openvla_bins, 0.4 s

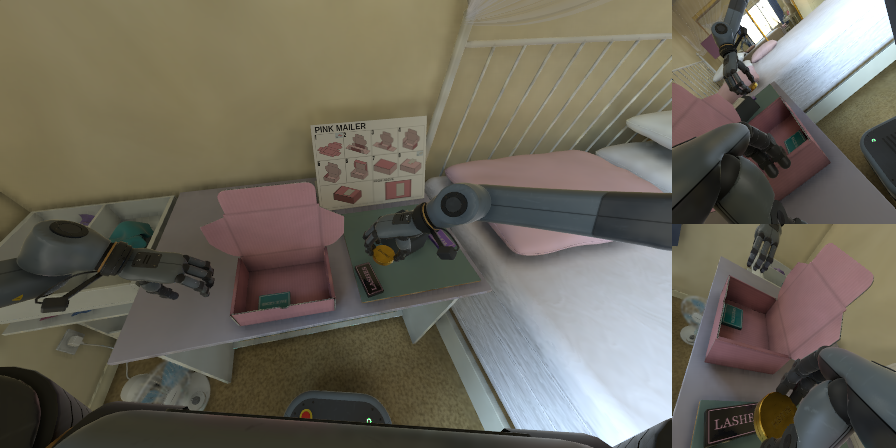R 121 72 563, -1 66 75, -92 -29 24, 46, tips 17 15 123, 26 77 124, 6 77 125, -15 71 121. L -336 155 513, 10 65 75, -98 19 -3, 57, tips 17 -10 124, 27 -83 125, 6 -84 125, -16 -83 121. Base. Head 3 48. Camera 1364, 0 -67 -74

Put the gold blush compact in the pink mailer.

74 145 120 128 122 121 84 128 128 128 128 128 128 128 128 128 128 128 128 128 128 128 128 128 128 153 128 128 128 128 128 128 128 128 128 128 128 128 128 128 128 128 128
